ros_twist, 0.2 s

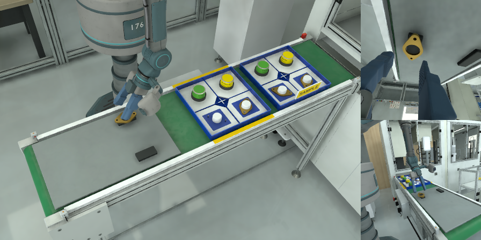R 449 -255 67, 1 -55 -83, 98 -15 11, 60. Camera 1166 -608 1030, -48 40 -78, 60 80 4

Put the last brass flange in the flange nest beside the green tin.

twist: {linear: {x: 0.001, y: 0.001, z: -0.011}, angular: {x: 0.00, y: 0.00, z: 0.00}}
gripper: {position: 0.060}
